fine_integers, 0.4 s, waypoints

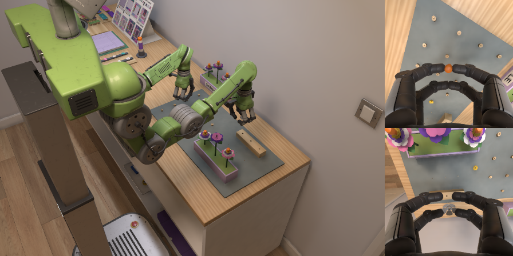R 610 -137 203, 3 2 -100, 8 100 2, 14, tips 19 -17 130, 18 13 129, -18 19 131, -18 -18 131. L 557 214 111, 0 0 -100, 91 40 0, 10, tips 19 12 130, 18 -14 131, -18 -6 130, -18 6 130. Base. Camera -178 -898 1180, 42 59 -69, 82 -57 0
60963,-13718,20310,1231,31051,343,1389,1863,-1687,12981,1842,1303,12919,-1842,1884,13128,-1842,-1836,13128,55654,21380,11111,-17144,-26323,-63,1001,1852,1205,12980,1842,-1395,13127,-1842,-590,13019,-1842,591,13027,0,0,0

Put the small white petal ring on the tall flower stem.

51195,-14335,21904,769,30996,524,1411,1862,-1689,12927,1842,1328,12920,-1842,1410,12943,-1842,-1393,12860,55675,21399,11127,-17147,-26327,-72,0,1852,878,12830,1842,-849,12933,-1842,-55,12749,-1842,53,12755,16,8,-2
